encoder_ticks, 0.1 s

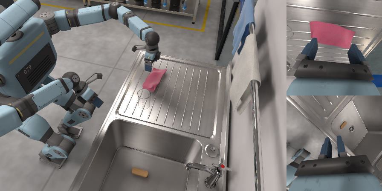R joints 116 37 -112 122 -111 66 31, 556 -129 1035, 56 10 -82, 73 -52 44, 18. L joints 95 33 -90 76 93 -93 37, 718 245 1013, 0 0 -100, 9 100 0, 88. Torso joints 217. Camera 945 -662 1831, -19 62 -76, 96 29 0
3366,2467,775,3434,784,2795,2405,18,3126,2428,1018,2909,3110,990,2474,88,217

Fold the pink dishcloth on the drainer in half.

3366,2467,775,3434,784,2795,2405,18,3090,2412,1013,2885,3087,1021,2465,88,217
